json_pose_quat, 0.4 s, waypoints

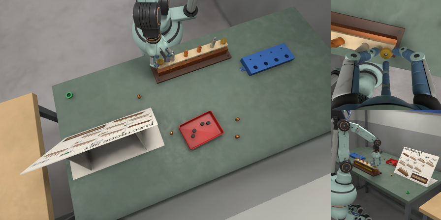R 265 -43 107, -2 11 -99, -17 -98 -10, 35, tips 0 -26 147, 22 13 146, -22 13 147. Base. Camera 717 -91 760, -30 4 -95, 19 98 -2
{"arm": {"position": [0.265, -0.043, 0.107], "rotation": [0.053, -0.995, 0.084, 0.013], "gripper": 0.035, "thumb": [0.000, -0.026, 0.147], "index": [0.022, 0.013, 0.146], "middle": [-0.022, 0.013, 0.147]}, "base": [0.000, 0.000, 0.000]}

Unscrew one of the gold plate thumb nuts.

{"arm": {"position": [0.265, -0.043, 0.094], "rotation": [0.042, -0.854, 0.517, 0.033], "gripper": 0.026, "thumb": [0.000, -0.021, 0.147], "index": [0.019, 0.011, 0.146], "middle": [-0.018, 0.010, 0.147]}}
